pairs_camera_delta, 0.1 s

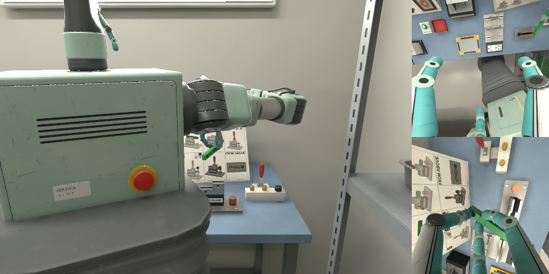R 35 32 1069, 15 82 56, -41 57 -71, 18, tips 0 -26 144, 13 4 148, -12 4 148. L -358 -274 830, 0 96 28, 92 -11 38, 142, tips 0 82 147, 71 -41 147, -71 -41 147. Base. Camera 554, 0 -96 -28

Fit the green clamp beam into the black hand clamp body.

R: position x=+0 y=+0 z=+0 rotation rx=-0.2 ry=+0.0 rz=+0.0 grip=-15 thumb thumb_x=+0 thumb_y=+0 thumb_z=+0 index index_x=-16 index_y=-4 index_z=-8 middle middle_x=+16 middle_y=-4 middle_z=-8 | L: position x=+0 y=+0 z=+1 | base forward=+28 left=+40 turn_left=-6.8
